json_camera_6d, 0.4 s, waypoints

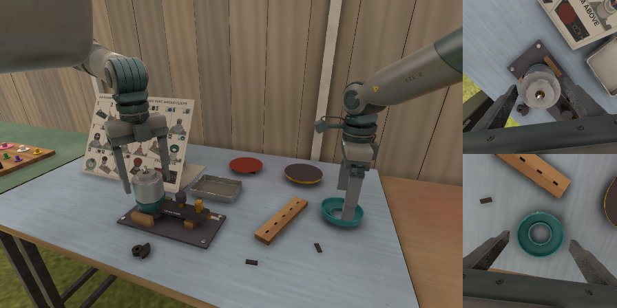R 290 115 624, 3 91 42, 30 -41 86, 121. L -214 69 624, 3 91 41, 80 -27 54, 90. Base. Camera 431, -2 -91 -42
{"right": {"position": [0.290, 0.115, 0.624], "rotation": [-0.954, -0.101, 0.282, 0.298, -0.409, 0.862], "gripper": 0.121}, "left": {"position": [-0.214, 0.069, 0.624], "rotation": [-0.605, -0.316, 0.731, 0.796, -0.270, 0.542], "gripper": 0.090}, "base": [0.000, 0.000, 0.000]}

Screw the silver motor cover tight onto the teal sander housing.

{"right": {"position": [0.290, 0.115, 0.624], "rotation": [-0.954, -0.101, 0.282, 0.298, -0.409, 0.862], "gripper": 0.121}, "left": {"position": [-0.214, 0.069, 0.624], "rotation": [-0.605, -0.317, 0.730, 0.796, -0.268, 0.543], "gripper": 0.080}, "base": [0.000, 0.000, 0.000]}
